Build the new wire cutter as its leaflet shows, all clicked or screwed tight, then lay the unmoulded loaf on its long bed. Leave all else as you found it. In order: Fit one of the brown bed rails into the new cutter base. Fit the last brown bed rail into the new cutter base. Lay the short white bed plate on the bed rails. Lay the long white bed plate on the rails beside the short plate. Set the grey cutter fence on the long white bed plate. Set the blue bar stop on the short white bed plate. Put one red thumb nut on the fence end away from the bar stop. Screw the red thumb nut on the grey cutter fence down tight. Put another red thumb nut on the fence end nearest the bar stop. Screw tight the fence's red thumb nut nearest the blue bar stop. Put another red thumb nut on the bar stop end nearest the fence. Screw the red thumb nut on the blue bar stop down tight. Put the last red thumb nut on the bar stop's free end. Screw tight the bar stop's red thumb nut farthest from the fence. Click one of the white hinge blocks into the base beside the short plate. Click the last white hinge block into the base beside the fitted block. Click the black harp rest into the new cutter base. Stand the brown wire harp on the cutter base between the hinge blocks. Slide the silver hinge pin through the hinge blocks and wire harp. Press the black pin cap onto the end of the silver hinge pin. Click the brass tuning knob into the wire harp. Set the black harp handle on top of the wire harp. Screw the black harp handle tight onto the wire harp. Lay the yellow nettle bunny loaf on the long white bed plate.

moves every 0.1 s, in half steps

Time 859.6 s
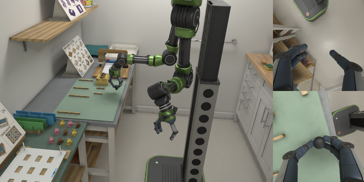C528 R462724693509600497594490466023t500480645i512520647m488520646e560660687 L540700512501600506573504432059t500539645i512463647m488462646e570659593

B500490500
B500476500
B500465500
B501464500
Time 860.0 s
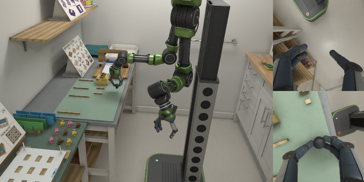C528 R462724700509600497594491466023t500480645i512520647m488520646e560660696 L540700519501600507573504432059t500539645i512463647m488462646e571659602

B501473500
hold
hold
hold
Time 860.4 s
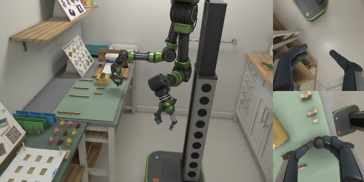C528 R463725711509600496594490466023t500480645i512520647m488520646e561660703 L541699530501600505573503432059t500539645i512463647m488462646e570659609

hold
hold
hold
hold
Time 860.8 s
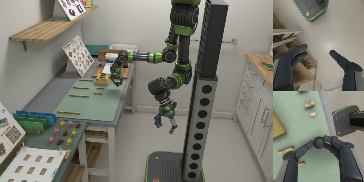C528 R463724707509600497594491466023t500480645i512520647m488520646e561660703 L541700526501600506573504432059t500539645i512463647m488462646e571659609

hold
hold
hold
hold
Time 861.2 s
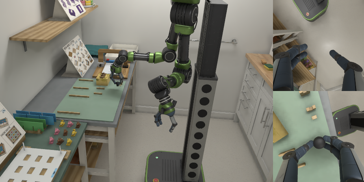C528 R463724709509600497594490466023t500480645i512520647m488520646e561660703 L541699527501600506573504432059t500539645i512463647m488462646e571659609

hold
hold
R503490529500504500500
R504478554500510500500
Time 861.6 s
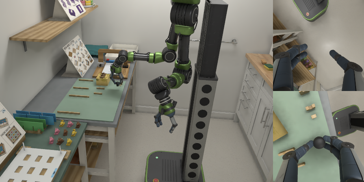C528 R463724709509600497594490466023t500480645i512520647m488520646e561660703 L541700527501600506573504432059t500539645i512463647m488462646e571659609

R503464585500516500500
R503454603500520500500
R504448619500522500500
R504446623500524500500
